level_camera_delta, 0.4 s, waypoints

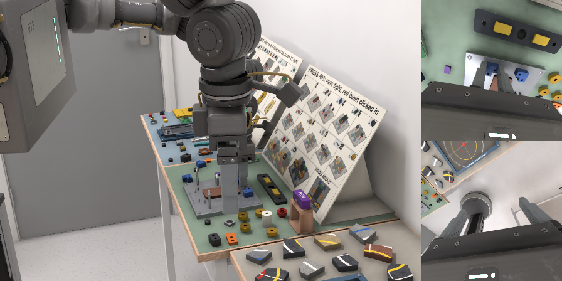R 9 356 693, 0 100 0, -2 0 -100, 110. L 48 673 1328, 0 100 0, 25 0 -97, 23. Base. Camera 699, -2 39 92, 100 5 0

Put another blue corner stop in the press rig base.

R499500500 L500500500500502500515 B500500499
